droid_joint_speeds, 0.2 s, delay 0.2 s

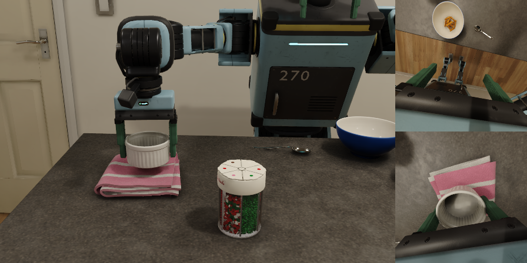R joints 122 38 -87 44 89 -96 2, 651 -434 973, 0 1 -100, 6 -100 -1, 89. L joints 157 7 -82 85 -51 103 -94, 364 -32 1224, 0 0 -100, 0 -100 0, 110. Torso joints 397. Camera 1388 -294 1291, -94 -5 -35, -5 100 0

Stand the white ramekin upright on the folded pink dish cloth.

[-0.06, 0.01, 0.01, -0.01, -0.01, 0.05, -0.02, 0.28, 0.00, 0.00, 0.00, 0.00, 0.00, 0.00, 0.00, 0.00, 0.000]
